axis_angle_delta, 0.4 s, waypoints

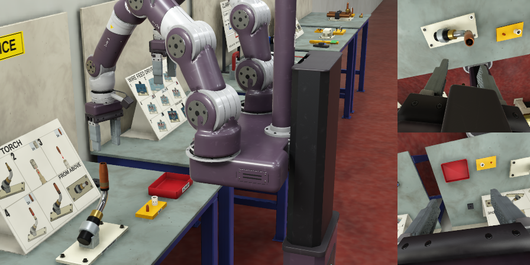R 391 -275 1215, 0 0 -100, 0 100 0, 94. L 429 54 1096, -1 0 -100, -41 -91 0, 56. Base. Camera -404 1474 1668, 34 -88 -32, -93 -36 -1

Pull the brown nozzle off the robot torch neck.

right position: 0.0 0.0 0.0
left position: 2.4 -1.8 -4.1; rotation: -0.01 -0.01 -1.00 27.9
